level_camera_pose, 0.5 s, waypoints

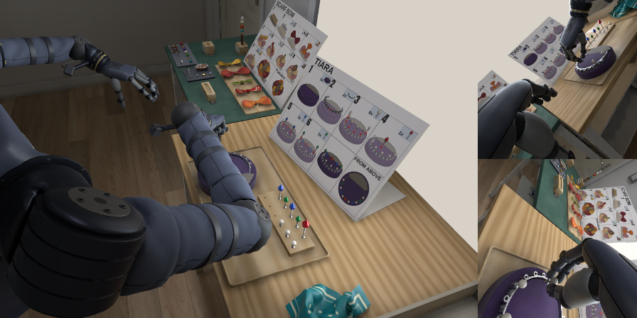R -64 646 794, 33 94 6, 3 -7 100, 5, tips 15 37 124, 24 56 125, 7 57 125, -10 41 60, -21 40 54. L -314 593 951, 34 94 -8, -91 35 22, 96, tips 15 12 123, 21 -106 124, 4 -106 125, -13 -107 122, -28 -104 102. Base. Camera 738, 0 66 75, 100 -1 0
R484662448533594506503493600005t500500500i500500500m500500500r500500500l500500500 L422648488534594492409535522096t500500500i500500500m500500500r500500500l500500500 B500500500

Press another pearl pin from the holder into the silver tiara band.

R481664452533594507503492600000t500505498i499497499m500497499
